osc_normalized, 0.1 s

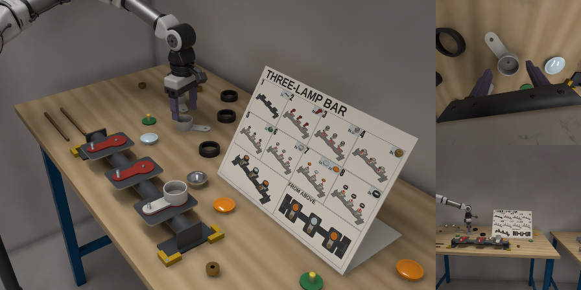R 702 -232 59, -1 -1 -100, -95 -31 1, 72. Base. Camera 67 -1261 711, 50 68 -54, 80 -60 -1

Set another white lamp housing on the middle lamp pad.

[0.002, 0.002, -0.022, 0.000, 0.000, 0.000, -0.31, 0.000, 0.000, 0.000]
